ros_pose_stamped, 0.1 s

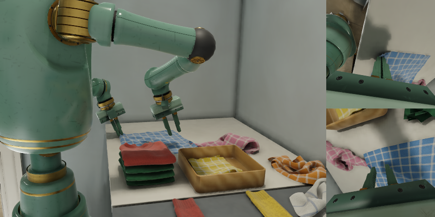R 435 -141 877, 29 -12 -95, -89 33 -31, 26. L 332 102 821, 31 -19 -93, 90 -25 35, 2. Base. Camera -233 -977 1222, 58 78 -24, 81 -59 1
right_pose: {position: {x: 0.4354, y: -0.1413, z: 0.8766}, orientation: {x: -0.565, y: 0.809, z: -0.133, w: 0.088}}
right_gripper: {position: 0.0261}
left_pose: {position: {x: 0.3320, y: 0.1016, z: 0.8214}, orientation: {x: 0.787, y: 0.589, z: 0.066, w: 0.171}}
left_gripper: {position: 0.0022}
base: {forward: 0.0000, left: 0.0000, turn_left: 0.000}

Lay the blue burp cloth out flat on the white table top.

right_pose: {position: {x: 0.4530, y: -0.1460, z: 0.8701}, orientation: {x: -0.561, y: 0.811, z: -0.141, w: 0.092}}
left_pose: {position: {x: 0.3319, y: 0.1016, z: 0.8214}, orientation: {x: 0.788, y: 0.588, z: 0.066, w: 0.171}}
left_gripper: {position: 0.0000}
base: {forward: -0.0001, left: 0.0001, turn_left: 0.000}
